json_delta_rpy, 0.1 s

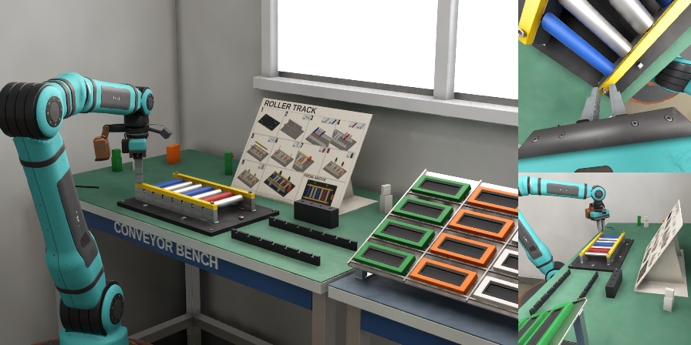R 290 233 899, 0 1 -100, -37 -93 -1, 18. Base. Camera -496 -1936 1508, 46 85 -25, 88 -48 -1

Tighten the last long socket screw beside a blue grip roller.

{"arm": {"rotation": {"roll": -0.3, "pitch": -0.1, "yaw": 11.8}}}
